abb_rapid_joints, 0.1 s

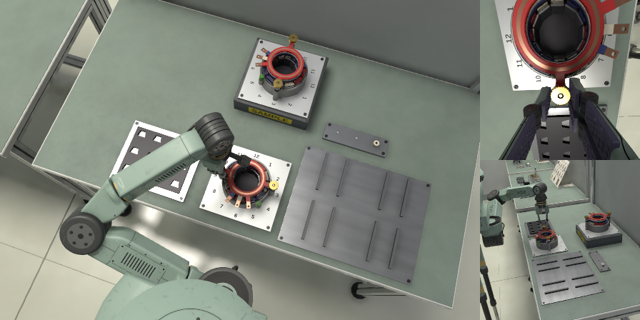R joints -88 106 63 123 61 102 50, 547 129 116, 0 0 -100, -100 4 0, 23. Torso joints 586. Base. Camera 246 -37 1193, 30 11 -95, 33 -94 0
MoveAbsJ [-88.3,106.2,63.0,123.5,61.1,102.0,50.3], vmax, fine, tool0;
g_MoveTo 23.4;
Set_torso [585.6];
Set_base [0.0,0.0,0.0];

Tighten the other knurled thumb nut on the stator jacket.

MoveAbsJ [-88.0,105.4,62.5,123.6,61.4,102.8,68.0], vmax, fine, tool0;
g_MoveTo 14.3;
Set_base [0.1,0.0,0.0];
